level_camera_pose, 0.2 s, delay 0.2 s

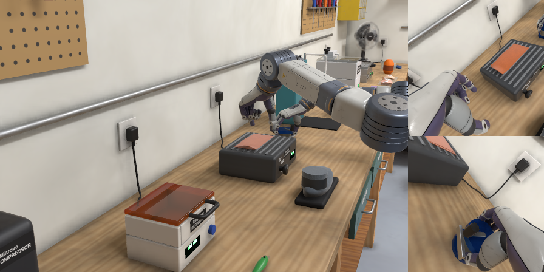R 331 518 1762, -20 98 -2, -97 -21 -13, 50, tips 15 15 124, 22 84 125, 4 78 125, -12 77 121, -28 79 109. L 163 329 1227, 18 97 16, 66 0 -75, 40, tips 15 -9 125, 15 -85 126, 6 -43 74, -10 -40 66, -21 -39 60. Base. Camera 555, 0 28 96, 100 1 0
R583630691480598498403479487050t500500500i500500500m500500500r500500500l500500500 L541582557518597516566500425040t500500500i500500500m500500500r500500500l500500500 B500500500

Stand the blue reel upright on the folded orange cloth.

R582615689479598497403479487035t503535490i499484499m501489498 Lr500500499l499500499
